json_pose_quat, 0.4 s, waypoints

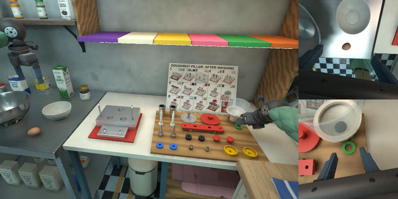R 956 -541 62, 58 22 -78, 35 -94 0, 50. L 674 457 271, 0 0 -100, 0 -100 0, 110. Base. Camera 202 -290 551, 83 28 -49, 32 -95 1
{"right": {"position": [0.956, -0.541, 0.062], "rotation": [0.059, -0.930, -0.166, -0.323], "gripper": 0.050}, "left": {"position": [0.674, 0.457, 0.271], "rotation": [0.001, -1.000, 0.000, 0.001], "gripper": 0.110}, "base": [0.000, 0.000, 0.000]}

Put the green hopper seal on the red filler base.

{"right": {"position": [0.961, -0.538, 0.056]}}
